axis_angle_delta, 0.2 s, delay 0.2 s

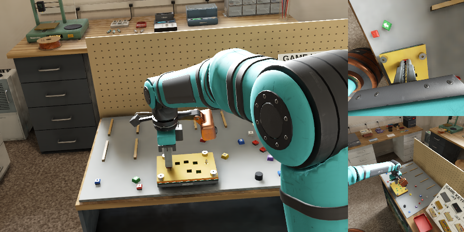R 762 -18 791, 1 0 -100, 92 -38 1, 5. Base. Camera -30 287 1412, 81 -34 -49, -42 -91 -6

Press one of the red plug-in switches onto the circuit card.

position: -0.1 0.0 -0.3; rotation: 0.96 0.28 0.08 0.1; gripper: 1.9
base: 0.0 0.0 0.0
